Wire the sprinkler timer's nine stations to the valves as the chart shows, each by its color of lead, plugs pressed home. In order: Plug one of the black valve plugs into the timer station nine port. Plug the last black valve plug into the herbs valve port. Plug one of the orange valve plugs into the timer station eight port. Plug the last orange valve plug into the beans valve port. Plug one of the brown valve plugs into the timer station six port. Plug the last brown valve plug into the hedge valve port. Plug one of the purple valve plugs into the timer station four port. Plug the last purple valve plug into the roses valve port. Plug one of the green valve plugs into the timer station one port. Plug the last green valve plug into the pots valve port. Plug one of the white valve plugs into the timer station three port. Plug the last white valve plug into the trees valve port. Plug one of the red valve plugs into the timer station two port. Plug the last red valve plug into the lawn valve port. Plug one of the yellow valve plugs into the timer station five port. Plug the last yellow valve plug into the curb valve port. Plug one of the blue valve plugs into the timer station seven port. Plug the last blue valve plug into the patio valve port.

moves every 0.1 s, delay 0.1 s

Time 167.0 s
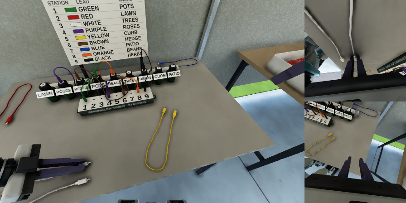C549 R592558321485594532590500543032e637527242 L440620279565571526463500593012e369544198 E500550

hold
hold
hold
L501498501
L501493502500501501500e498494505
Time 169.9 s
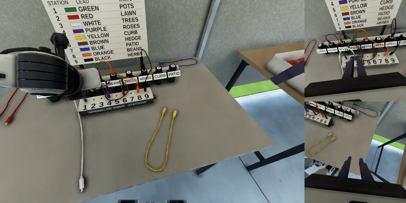C549 R592558321485594532590500543032e637527242 L442583338480571568596500527012e384517277 E500550

L497543511502502500500
L497541509e503518507
L497532510
L497521512
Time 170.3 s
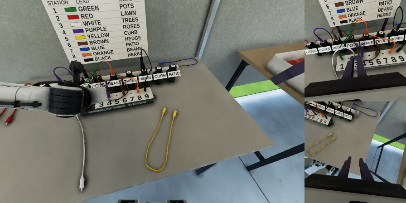C549 R592558321485594532590500543032e637527242 L441600344482568571597500524012e385526280 E500550

L496512513
L496505513
L497501510
L498500506
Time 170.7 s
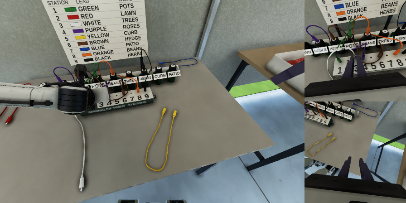C549 R592558321485594532590500543032e637527242 L439604349482569571597500524012e386529282 E500550

L499500503
hold
hold
hold
L499503500
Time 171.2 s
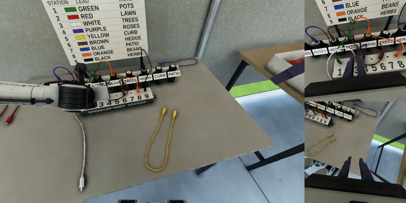C549 R592558321485594532590500543032e637527242 L439604351482569571597500524012e385529282 E500550

L499506501
L499508501
L500509500
L500509499
